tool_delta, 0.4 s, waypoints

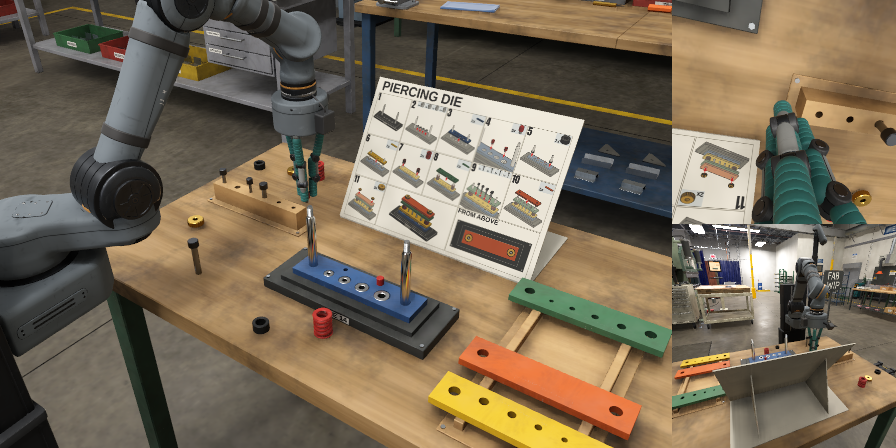R -77 582 1055, 0 100 2, -95 1 -31, 12. Base. Camera 686, -2 53 85, 100 3 0

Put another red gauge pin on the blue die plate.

R647489515500501498495
